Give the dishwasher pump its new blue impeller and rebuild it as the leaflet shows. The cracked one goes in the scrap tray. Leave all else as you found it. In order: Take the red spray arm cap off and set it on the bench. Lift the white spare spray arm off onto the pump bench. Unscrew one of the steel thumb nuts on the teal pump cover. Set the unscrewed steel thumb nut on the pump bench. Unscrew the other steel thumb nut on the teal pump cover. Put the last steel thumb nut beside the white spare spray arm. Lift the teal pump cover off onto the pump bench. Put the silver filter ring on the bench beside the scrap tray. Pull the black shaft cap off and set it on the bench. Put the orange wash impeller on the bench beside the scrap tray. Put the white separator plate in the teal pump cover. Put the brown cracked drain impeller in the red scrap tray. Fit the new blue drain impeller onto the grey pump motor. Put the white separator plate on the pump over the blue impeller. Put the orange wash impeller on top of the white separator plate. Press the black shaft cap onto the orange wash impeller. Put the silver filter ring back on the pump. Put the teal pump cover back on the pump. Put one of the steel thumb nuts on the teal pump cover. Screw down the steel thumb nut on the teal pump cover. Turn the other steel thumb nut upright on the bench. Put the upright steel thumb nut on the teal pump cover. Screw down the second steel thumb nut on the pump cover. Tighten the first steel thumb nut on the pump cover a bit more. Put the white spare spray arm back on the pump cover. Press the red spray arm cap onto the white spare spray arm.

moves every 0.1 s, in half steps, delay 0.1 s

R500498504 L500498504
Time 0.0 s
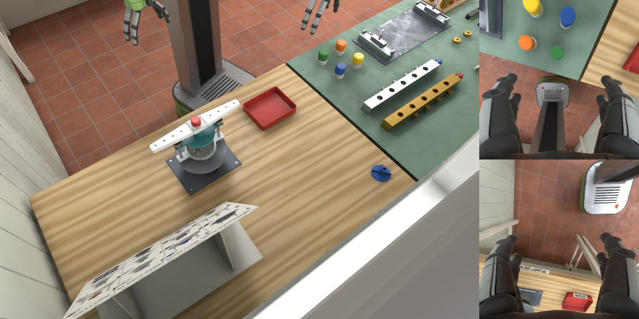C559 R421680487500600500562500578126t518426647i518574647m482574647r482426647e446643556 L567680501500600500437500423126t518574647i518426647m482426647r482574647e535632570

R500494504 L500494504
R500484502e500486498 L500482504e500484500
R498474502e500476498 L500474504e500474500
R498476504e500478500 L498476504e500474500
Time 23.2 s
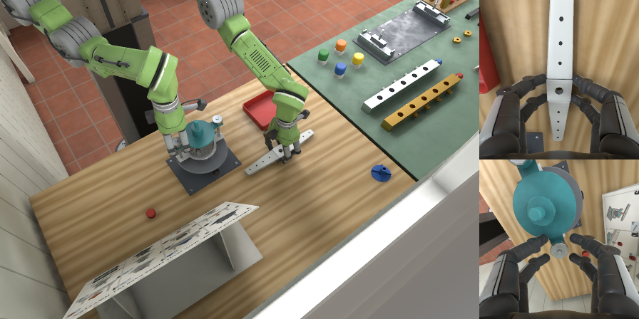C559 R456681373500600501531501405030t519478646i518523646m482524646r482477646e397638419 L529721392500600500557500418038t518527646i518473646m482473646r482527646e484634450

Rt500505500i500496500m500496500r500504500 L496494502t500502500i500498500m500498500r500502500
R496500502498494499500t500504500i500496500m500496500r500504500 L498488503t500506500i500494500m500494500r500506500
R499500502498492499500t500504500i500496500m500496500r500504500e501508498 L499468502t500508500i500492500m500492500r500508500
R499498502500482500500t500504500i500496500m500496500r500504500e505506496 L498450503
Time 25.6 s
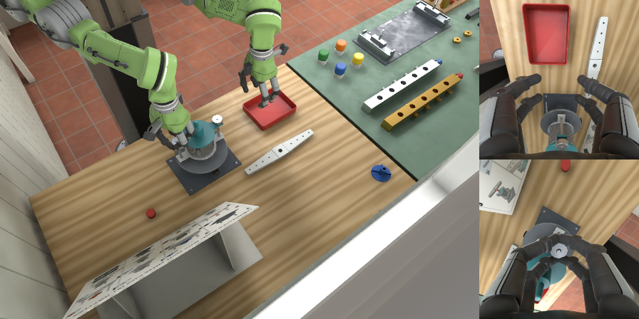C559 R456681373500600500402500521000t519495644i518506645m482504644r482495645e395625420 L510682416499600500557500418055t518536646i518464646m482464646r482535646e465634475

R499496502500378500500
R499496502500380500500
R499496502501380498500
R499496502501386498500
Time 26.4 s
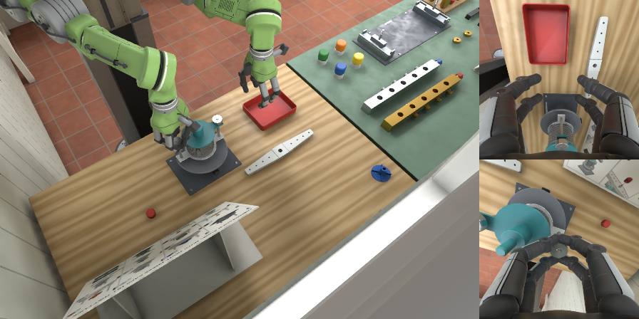C559 R455681373500600500446500416000t519495644i518506645m482504644r482495645e395620420 L510682416499600500557500418055t518536646i518464646m482464646r482535646e465634475

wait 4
L499500504
hold
hold
hold
R500500503500504500500t499506497i500485493m500487494r500515493 L499502502t500495500i500505500m500505500r500495500
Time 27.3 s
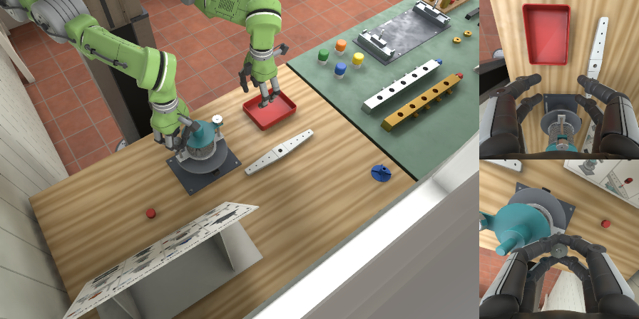C559 R455681373500600500446500416000t519495644i518506645m482504644r482495645e395620420 L510682416499600500557500418055t518536646i518464646m482464646r482535646e465634476

R500500503500506500500t499499500i500495497m500497498r500505497 Lt500489500i500511500m500511500r500489500
R500498503500506500500t499491502i500506501m500508501r500493501e502514497 Lt500489500i500512500m500512500r500488500e501498498
R499500502500506500500t499489503i500510502m500512502r500489502 Lt500490500i500511500m500511500r500489500
R499500502500508500500t499489503i500511502m500512502r500488502 Lt500497500i500505499m500505499r500494499
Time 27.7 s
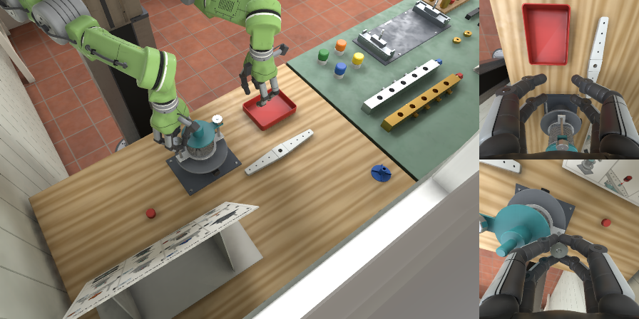C559 R456681373500600500444500417002t519490645i518508645m482507645r482492645e395621420 L510683416500600500557500418035t518525646i518474646m482474646r482525647e465634476

R499500502500520500500t500494501i500510501m500511502r500490501 Li500501500m500501500r500499500
R499500502500558500500i500504500m500505501r500496500 L499498502t500499500i500502500m500502500r500498500
R499500502500598500500i500500499m500501500r500500499 Lt500493498i500510497m500510497r500490497
R497500500500618500500i500498500m500498500r500502500e502512497 Lt500499500i500501500m500501500r500499500
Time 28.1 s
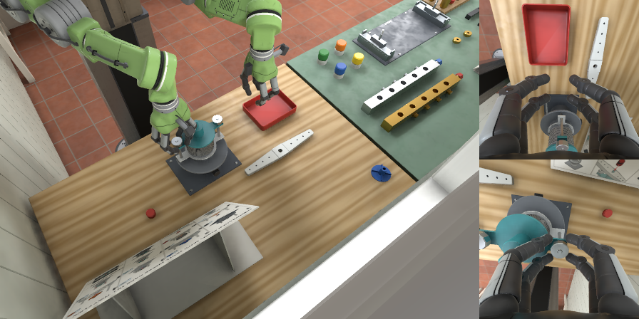C559 R456681373500600500416500446020t518482647i518518646m482518647r482482647e395624420 L511683416499600500557500418025t518521646i518480646m482480646r482519646e465634476

R496500502500620500500t500501500 Lt500495499i500507498m500507498r500493498
R498498499497620500500 Lt500502501i500496502m500496502r500504502
R501498496500622500500 Lt500501501
R501500498500622500500 Li500496502
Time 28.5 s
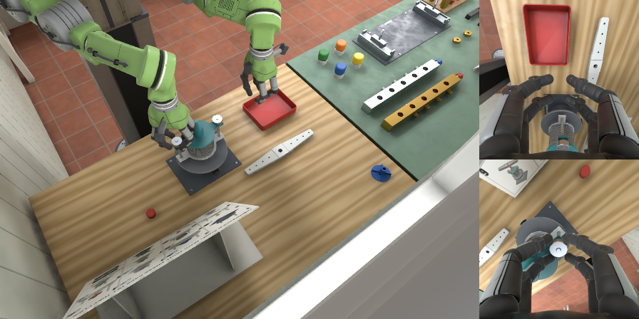C559 R456681373500600500405500531017t518483647i518516647m482517647r482484647e395628420 L510683416499600500557500418023t518520646i518481646m482481646r482518646e465634475

R497500500500622500500
R496500502500622500500
R496500502500622500500
R499500504500622500500m500497499
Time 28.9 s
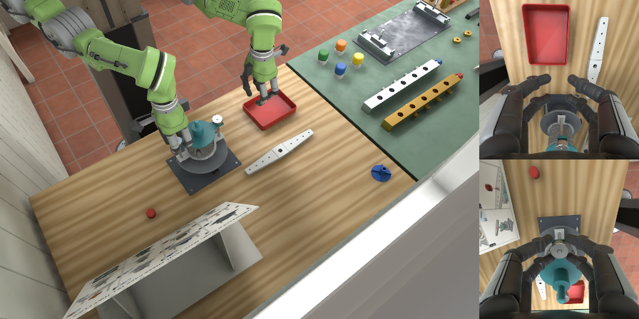C559 R455681372500600500465500594017t518483647i518516647m482521648r482484647e395633419 L510682416500600500557500418025t518520647i518479647m482479647r482520647e465634476

R505502503500622500500m500495499
R503502500500622500500
R500500500500622500500
R496500502502622501500e504510498
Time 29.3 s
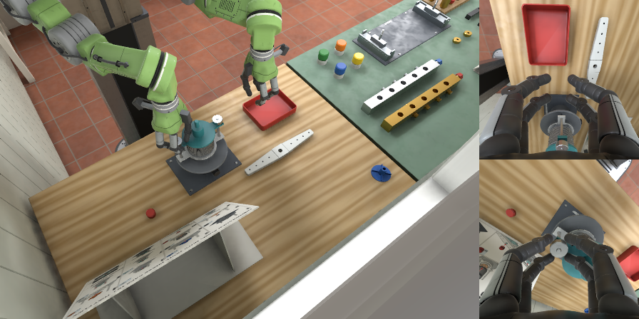C559 R456681372500600500550500586017t518483647i518516647m482515646r482484647e396637419 L511683416499600500557500418025t518520647i518479647m482479647r482520647e465634476

R496500502500622500500m500501500
R496500502500622500500
R497498500500622500500
R498496499500622500500
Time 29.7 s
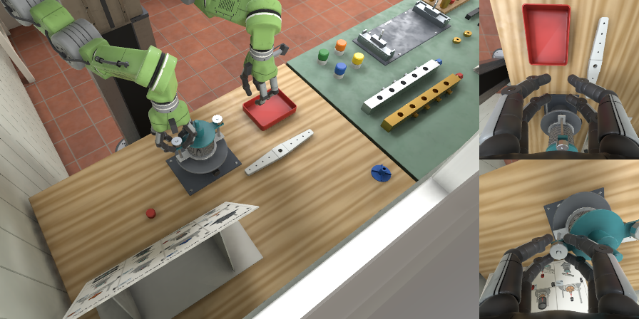C559 R455681373500600500599500515015t518483647i518514646m482516646r482484647e397641418 L510682416500600500557500418025t518520647i518479647m482479647r482520647e465634476

R501500498500622500500e505506496
R500500500500622500500e502498497
R496500502500622500500e500498500
R496498502500622500500i500502500
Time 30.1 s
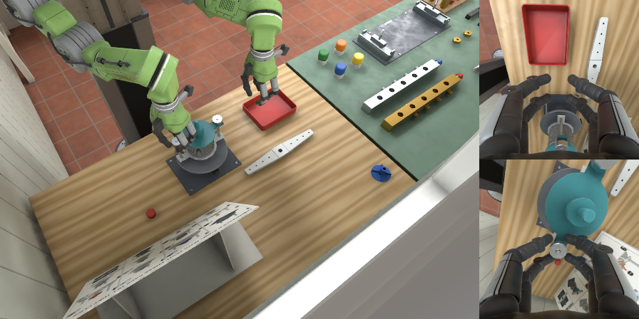C559 R456681373500600500573501432015t518483647i518515646m482516646r482484647e398641418 L511683416499600500557500418025t518520647i518479647m482479647r482520647e465633476

R496498502500612500500i500503501e502510497
R499498502498572499500i500502501
hold
R499498502500504500500i500499500
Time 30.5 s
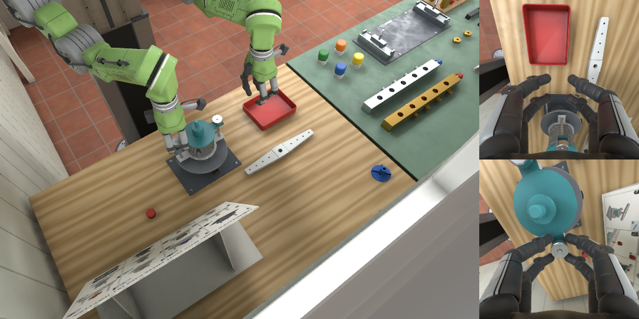C559 R455681373500600500527500404018t518483647i518517647m482516646r482484647e398643418 L510683416499600500557500418025t518520647i518479647m482479647r482520647e465633476

hold
hold
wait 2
L497496500
R499496502
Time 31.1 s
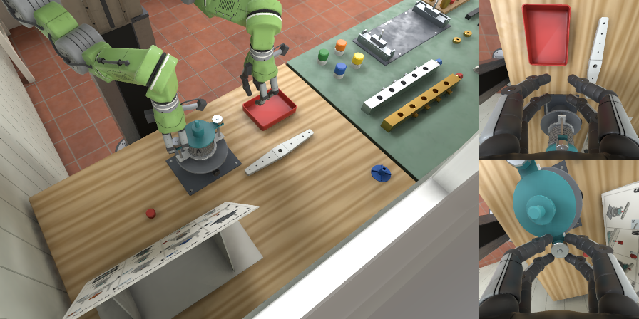C559 R455681373500600500528500404017t518483647i518516647m482516646r482484647e398643418 L510682416499600500557500418025t518520647i518479647m482479647r482520647e465633476

L497496500
hold
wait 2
R497500500500498500500t500505500i500494500m500496500r500505500
R497500500500496500500
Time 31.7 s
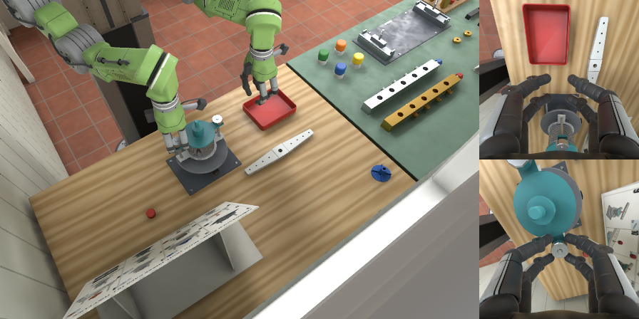C559 R455680373500600500528500404017t518483647i518516647m482516646r482484647e398643418 L510682416499600500557500418025t518520647i518479647m482479647r482520647e465633476

R497498500500494500500t500505500i500494500m500496500r500505500
R499498502500494500500t500505500i500494500m500495500r500506500
R499498502500492500500t500505500i500494500m500501500r500506500
R498498503500482500500t500505500i500499500m500501500r500503500
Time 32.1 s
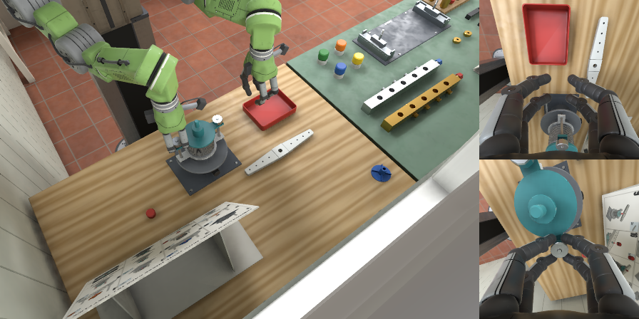C559 R455681373500600500532500405004t518490647i518509647m482513647r482490647e398642418 L510682416499600500557500418025t518520647i518479647m482479647r482520647e465633476

R498500503500444500500t500502499i500497498m500498499
R499500502500404500500t500505497i500489495m500489496r500510495
R497500500500384500500t500509495i500482492m500483493r500516492
R497498500501380498500t500512494i500478489m500479490r500522489e495476504
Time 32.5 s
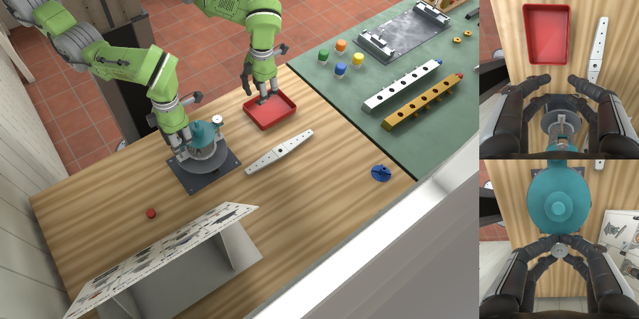C559 R455681373499600500573501432000t519494646i518508647m482512646r482491647e397640418 L510682416499600500557500418025t518520647i518479647m482479647r482520647e465633476

R499498502501378498500r500520490 Le501506498
R499496502498378499500m500484492
R498496503498378499500
R498496503500378500500m500485493
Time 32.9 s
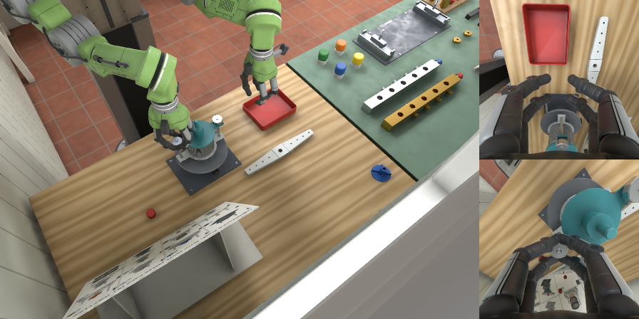C559 R456681372500600500599500514000t519497644i518504645m482506644r482494646e396636419 L510682416499600500557500418025t518520647i518479647m482479647r482520647e465634476

R499496502500378500500t499508496
R499496502500378500500r500519490
R499496502500378500500e500472500
R499496502500378500500
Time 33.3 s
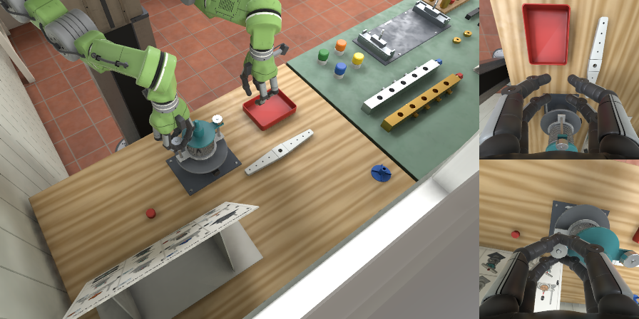C559 R456681372500600500551500586000t520497644i518504645m482506644r482494646e396631419 L510682416499600500557500418025t518520647i518479647m482479647r482520647e465634476

R499496502500378500500
R499496502500378500500
R500496503498378499500
R500496503498380499500
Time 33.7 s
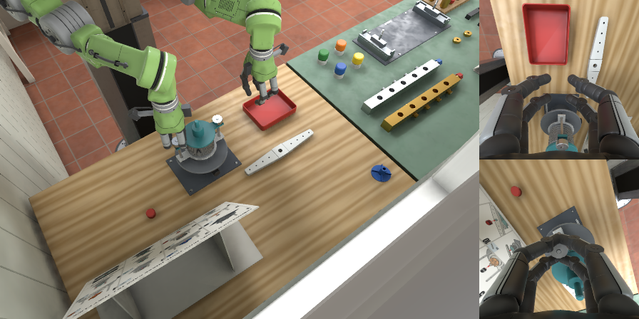C559 R456681373500600500465500594000t520497644i518504645m482506644r482494646e395627420 L510682416499600500557500418025t518520647i518479647m482479647r482520647e465634475

R500496503500378500500
R500496503500378500500e504496498
R500496503500378500500
R500496503500380500500e504502498
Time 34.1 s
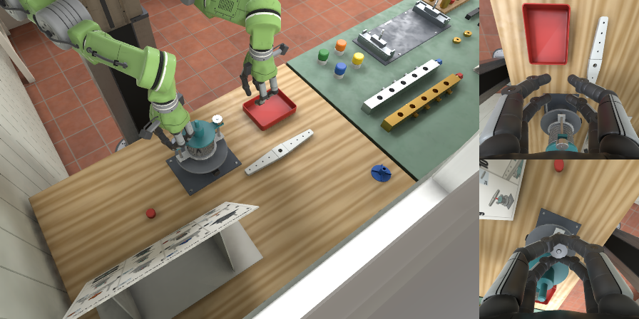C559 R456681373500600500405500532000t520498644i518504645m482506644r482494646e395625420 L510682416499600500557500418025t518520647i518479647m482479647r482520647e465634475

R499496504500378500500e504502498
R499496504500378500500
R499496504500378500500
R499496504500386500500
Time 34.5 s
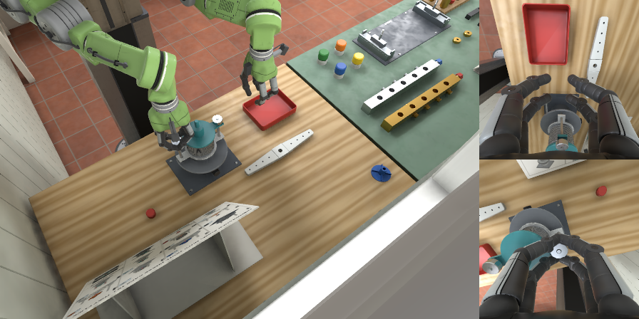C559 R456681373500600500415500447000t520498644i518504645m482506644r482494646e395624420 L510682416499600500557500418025t518520647i518479647m482479647r482520647e465635475

R499496504500428500500
hold
R499496504501496498500
hold
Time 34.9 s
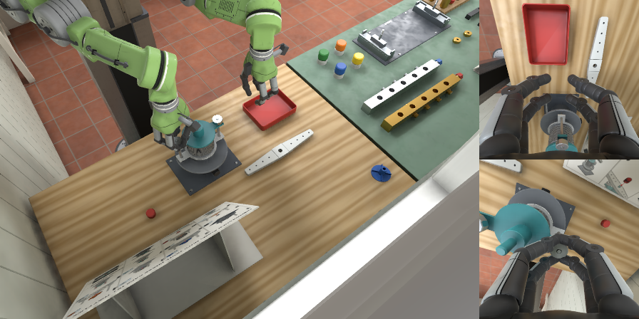C559 R456681373500600500446500416000t520498644i518504645m482506644r482494646e395622420 L510682416499600500557500418025t518520647i518479647m482479647r482520647e465635475

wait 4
L499498504
hold
hold
hold
R499496504500504500500t499506497i500485492m500487494r500516492
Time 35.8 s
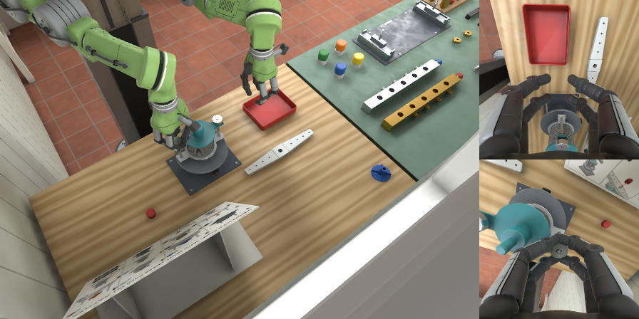C559 R456681373500600500446501416000t520498644i518504645m482506644r482494646e395623420 L510682416499600500557500418025t518520647i518479647m482479647r482520647e465635476

R499496504500506500500t499498500i500496497m500496498r500506497
R499496504498506499500t499489502i500508500m500507501r500494500
R499496504498506499500t499487502i500512501m500510502r500490501
R498496503500510500500t499487502i500513501m500510502r500489501
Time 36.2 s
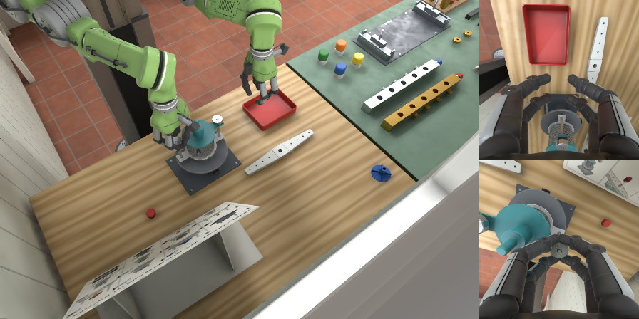C559 R456680373501600500444500417005t519489646i518510646m482510645r482490646e394623420 L510682416499600500557500418025t518520647i518479647m482479647r482520647e465635476

R497498500500520500500t500494501i500510501m500509502r500491501
R497500500500558500500t500499500m500504500r500497500
R497500500500598500500i500501500m500501500
R497500500500618500500i500498500m500498500r500501500
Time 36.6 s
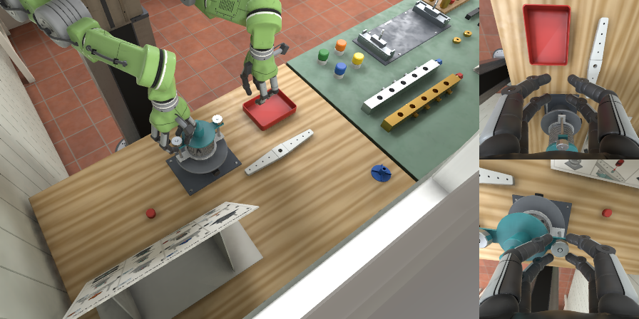C559 R456680374501600500422500438020t519483647i518519647m482518647r482483647e395624420 L510682416499600500557500418025t518520647i518479647m482479647r482520647e465635476

R499500502500620500500
R498498503500622500500i500498500
R498498503500622500500
R497500500500622500500
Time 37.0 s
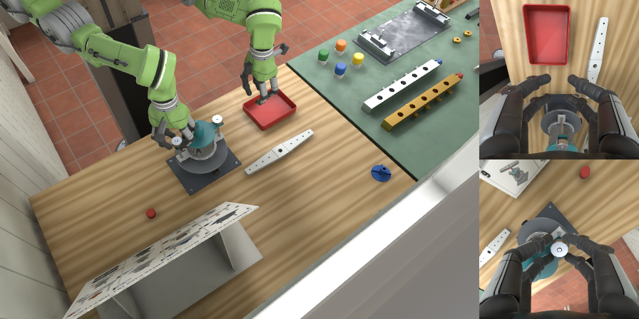C559 R456680373500600500405500532017t519484646i518517647m482516647r482483647e395630420 L510682416499600500557500418025t518520647i518479647m482479647r482520647e465635475

R497500500500622500500
R499500502500620500500
R499498502500620500500
R499498502500620500500
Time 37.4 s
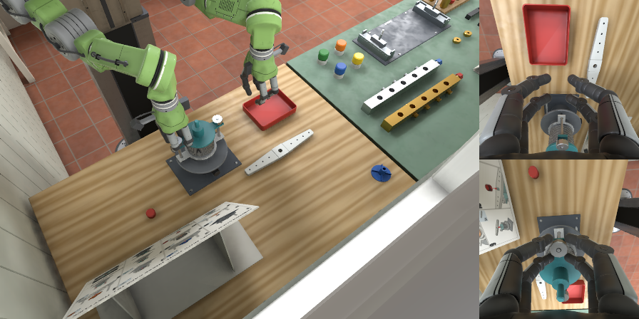C559 R456680373500600499465501594017t519484646i518516647m482516647r482483647e396634419 L510682416499600500557500418025t518520647i518479647m482479647r482520647e465635475

R499498502500622500500
R499498502500622500500
R497500500501620498500
R497500500501620498500
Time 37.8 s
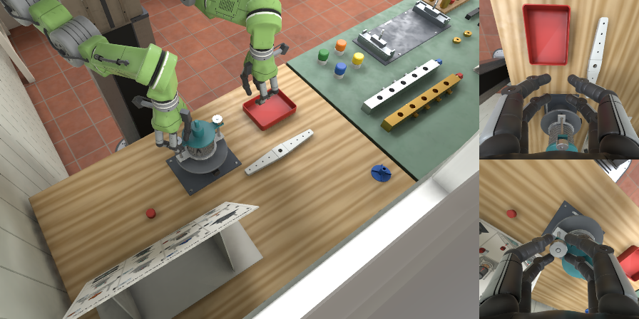C559 R456680373500600500551500586017t519484646i518516647m482516647r482483647e397639419 L510682416499600500557500418025t518520647i518479647m482479647r482520647e465635475

R496500502500622500500
R499498502500622500500e505504496
R499498502500622500500e501496498
R497498500500622500500e501496498
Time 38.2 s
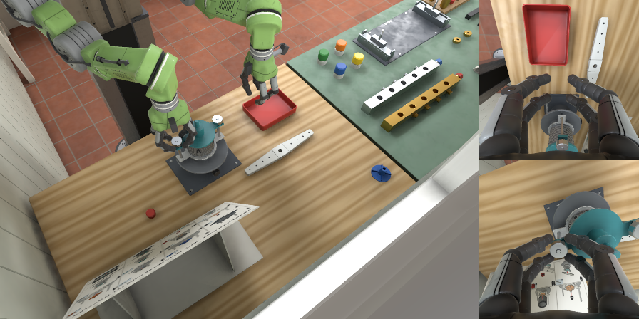C559 R456680373500600500597500525017t519484646i518516647m482516647r482483647e397641418 L510682416499600500557500418025t518520647i518479647m482479647r482520647e465634476

R496500502500622500500e501500498
R499498502500622500500e501500498
R499498502500620500500e502500497
R499498502500620500500
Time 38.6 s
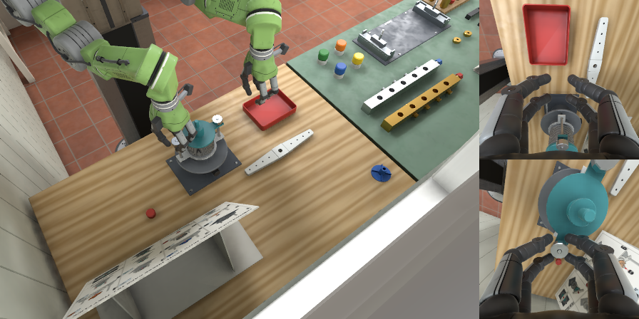C559 R455680373500600500574501432017t519484646i518516647m482516647r482483647e398641418 L510682416499600500557500418025t518520647i518479647m482479647r482520647e465634476

R497498500498614499500e502508497
R497498500498572499500
hold
R498498503500504500500
